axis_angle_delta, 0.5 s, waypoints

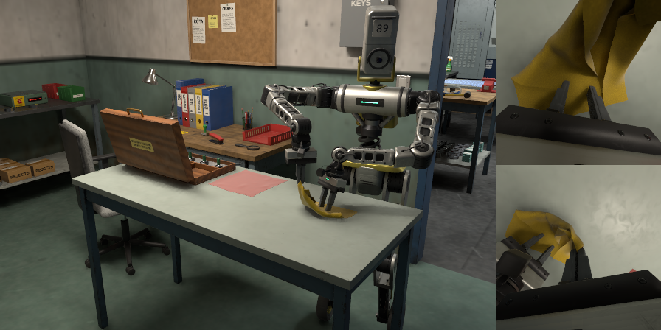R 505 -149 126, 0 0 -100, 57 -82 0, 2. L 448 -66 16, 23 -16 -96, -59 -81 0, 34. Base. Camera 1953 413 680, -84 -45 -30, -47 88 -1

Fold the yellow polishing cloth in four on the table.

right position: 0.1 0.0 0.0; rotation: 0.13 0.12 -0.98 0.1; gripper: 0.1
left position: 0.0 0.0 -0.4; rotation: 0.15 0.99 0.02 0.5; gripper: 2.9
base: 0.0 0.0 0.0
